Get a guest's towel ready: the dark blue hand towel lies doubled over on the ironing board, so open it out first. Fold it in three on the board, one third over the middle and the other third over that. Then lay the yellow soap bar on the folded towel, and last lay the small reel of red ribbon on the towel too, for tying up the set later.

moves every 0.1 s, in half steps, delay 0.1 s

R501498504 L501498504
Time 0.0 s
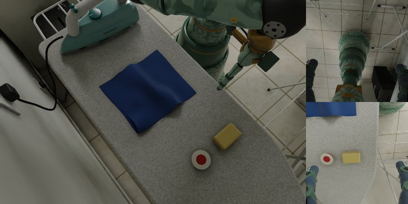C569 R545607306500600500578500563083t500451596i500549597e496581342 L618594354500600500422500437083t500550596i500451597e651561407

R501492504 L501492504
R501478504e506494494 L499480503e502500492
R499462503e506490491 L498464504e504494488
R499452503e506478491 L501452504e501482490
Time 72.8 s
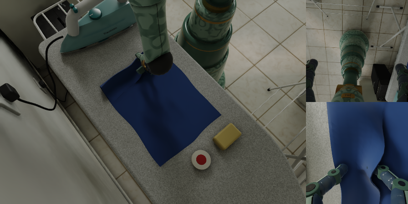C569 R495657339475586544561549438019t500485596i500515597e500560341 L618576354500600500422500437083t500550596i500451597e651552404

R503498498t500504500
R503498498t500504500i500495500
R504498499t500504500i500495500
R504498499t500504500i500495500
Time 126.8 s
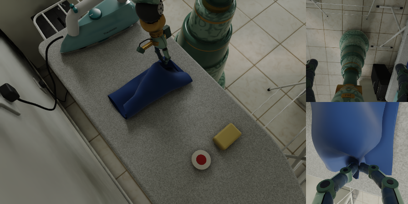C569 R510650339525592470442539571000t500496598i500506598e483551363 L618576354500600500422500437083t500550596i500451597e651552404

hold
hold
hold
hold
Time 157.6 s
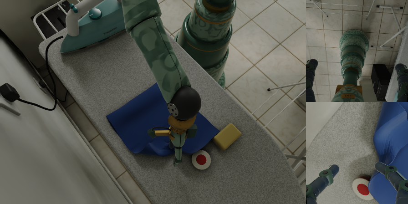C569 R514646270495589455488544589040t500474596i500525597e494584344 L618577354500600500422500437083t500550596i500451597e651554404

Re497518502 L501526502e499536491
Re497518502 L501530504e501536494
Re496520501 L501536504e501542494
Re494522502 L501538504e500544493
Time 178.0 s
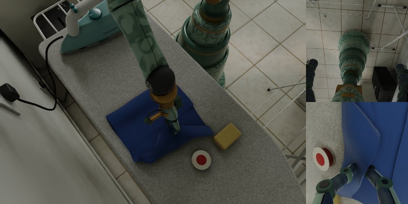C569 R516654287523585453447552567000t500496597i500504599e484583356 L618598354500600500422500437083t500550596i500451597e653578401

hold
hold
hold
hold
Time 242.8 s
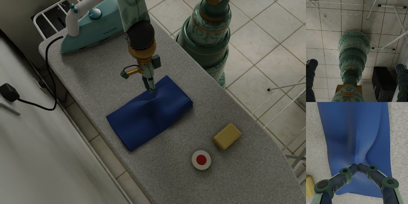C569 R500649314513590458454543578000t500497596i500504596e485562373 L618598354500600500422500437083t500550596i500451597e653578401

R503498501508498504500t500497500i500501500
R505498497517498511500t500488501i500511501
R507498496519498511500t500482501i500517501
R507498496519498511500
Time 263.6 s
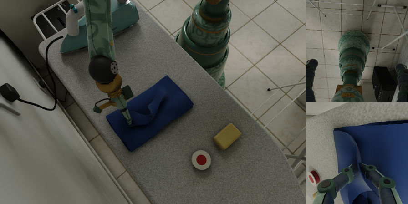C569 R485655294528581449454558567000t500498597i500503598e475591372 L618598354500600500422500437083t500550596i500451597e653578401

hold
hold
hold
hold
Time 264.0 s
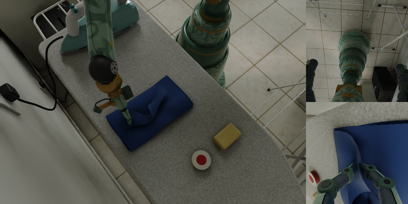C569 R485655294528581449454558567000t500498597i500503598e475591372 L618598354500600500422500437083t500550596i500451597e653578401

hold
R495496503498488501500
R491492504499476503500
R491490504501472504500
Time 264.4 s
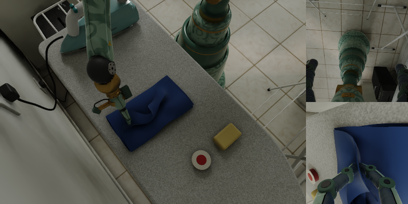C569 R484655294532582452447558563000t500498597i500503598e475593372 L618598354500600500422500437083t500550596i500451597e653578401

R489492502499472506500
R489492502499472506500
R488492503501472504500
R487494502499472503500
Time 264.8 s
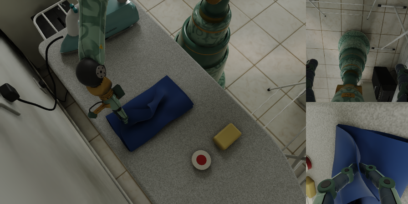C569 R482653294538583459433555550000t500498597i500503598e476596370 L618598354500600500422500437083t500550596i500451597e653578401

R488496500498472504500
R488498500499474506500
R491500501499474506500
R490500499499472506500
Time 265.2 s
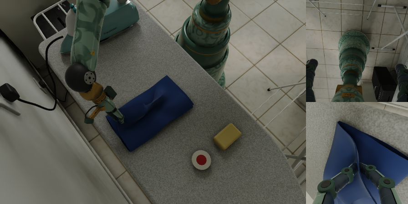C569 R479653294543584467423553534000t500498597i500503598e478598366 L618598354500600500422500437083t500550596i500451597e653578401

R490500499499472506500
R490502499499472506500
R491502501499474506500
R494500502499484503500
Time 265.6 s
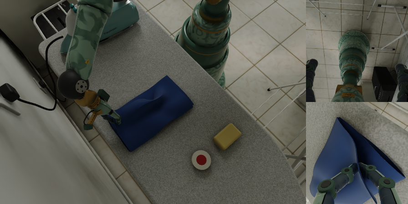C569 R477654293546585476415550517000t500498597i500503598e481599359 L618598354500600500422500437083t500550596i500451597e653578401

hold
hold
hold
hold
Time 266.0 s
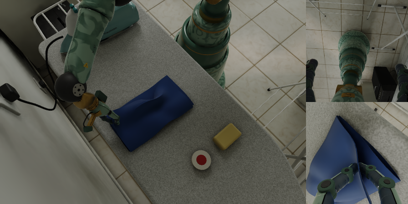C569 R476654293547585477415550515000t500498597i500503598e482599358 L618598354500600500422500437083t500550596i500451597e653578401

hold
R502496506
hold
hold
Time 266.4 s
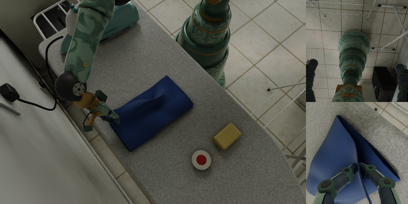C569 R476654293546586477415550515000t500498597i500503598e481599359 L618598354500600500422500437083t500550596i500451597e653578401

hold
R502500503
R502502503
R501502502
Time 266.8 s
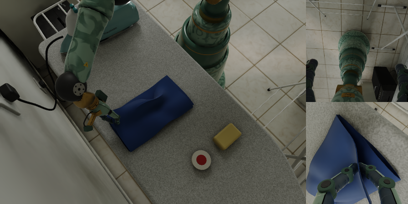C569 R477655293546586477415550515000t500498597i500503598e481599359 L618598354500600500422500437083t500550596i500451597e653578401

hold
R502498503
hold
R501498504
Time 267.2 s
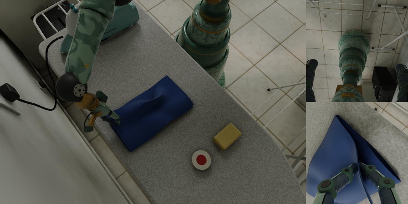C569 R477655293546586477415550515000t500498597i500503598e482599358 L618598354500600500422500437083t500550596i500451597e653578401

hold
hold
Rt500518488i500474481
Rt500512492i500481488
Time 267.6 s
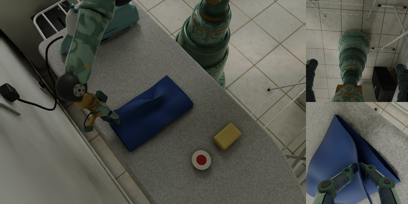C569 R476655293546586477415550515000t500498597i500503598e482599358 L618598354500600500422500437083t500550596i500451597e653578401

Rt500499497i500497496
Rt500490499i500508499
Rt500490499i500510499
Rt500490500i500510499
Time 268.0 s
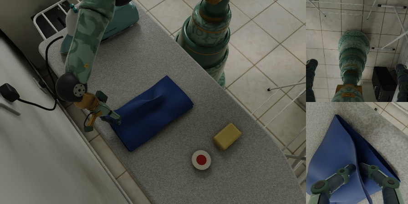C569 R477655293546586477415550515008t500490596i500508596e482599358 L618598354500600500422500437083t500550596i500451597e653578401

Rt500496500i500506500
Ri500502500
hold
Rt500501500
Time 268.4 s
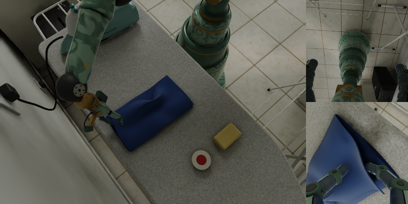C569 R477655293546586477415550515017t500485596i500514596e482599358 L618598354500600500422500437083t500550596i500451597e653578401

hold
hold
R486494507494504502500
R470492513491510504500
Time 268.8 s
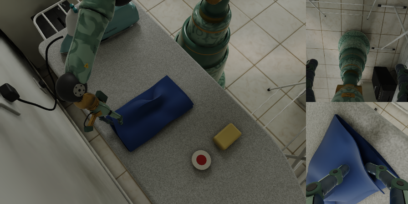C569 R475655293546585475415550515017t500486596i500514596e481599359 L618598354500600500422500437083t500550596i500451597e653578401

R464490514488512503500e487508520
R466490513489510502500e492510520
R479494509494506502500
R493496504
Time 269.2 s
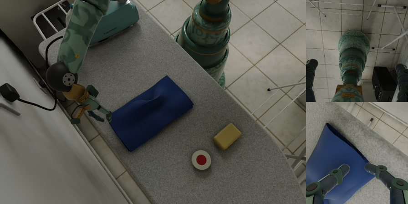C569 R468654295542584466415550518016t500486596i500514596e479600364 L618598354500600500422500437083t500550596i500451597e653578401

hold
hold
R511474510507514503500t500493500i500507500
R524448515512526507500
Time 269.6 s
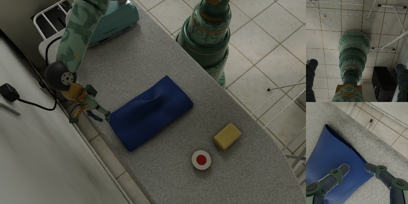C569 R469652295540585466416549522019t500485596i500515596e478599366 L618598353500600500422500437083t500550596i500451597e653578401

R536438522514532510500
R544444524515532509500
R549462523517532511500
R552480521517530515500
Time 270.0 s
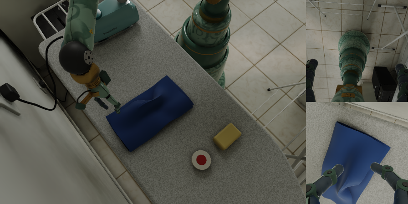C569 R477641300525592469420538547030t500479596i500520596e475587375 L618598354500600500422500437083t500550596i500451597e653578401

R553494523517530515500
R554502524519530514500
R554506524519530514500e511476483
R553510523518530517500
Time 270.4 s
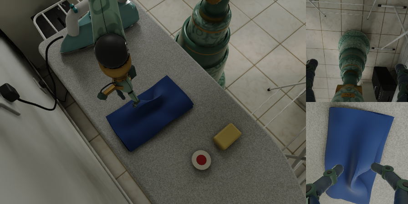C569 R489641305507597478429521568030t500479596i500521596e477579374 L618598354500600500422500437083t500550596i500451597e653578401

R557516525520528516500
R560522525519526514500
R551524524515520512500
R536520519513516508500
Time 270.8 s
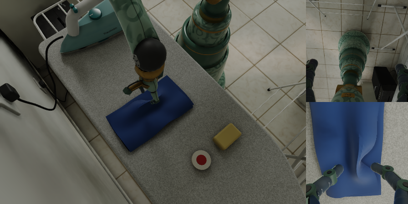C569 R501646310493599491442503581030t500479596i500521596e480577367 L618598354500600500422500437083t500550596i500451597e653578401

R519510511
hold
hold
R501498504
